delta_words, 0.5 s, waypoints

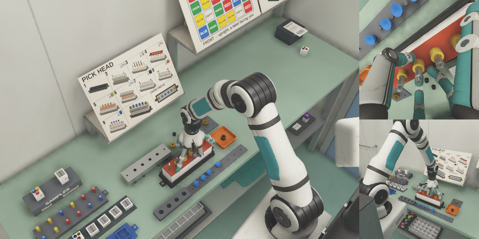R 46 1319 898, 0 100 0, -67 0 75, 32, tips 0 -24 146, 103 -34 137, 14 19 146, -14 20 147, -102 -33 138. Camera 1409, 0 78 63, 100 0 0

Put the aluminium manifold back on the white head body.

R left 67 up 54 near 6 tipaway 0 open 35t500481500i511497491m511516500r489515500l489497492
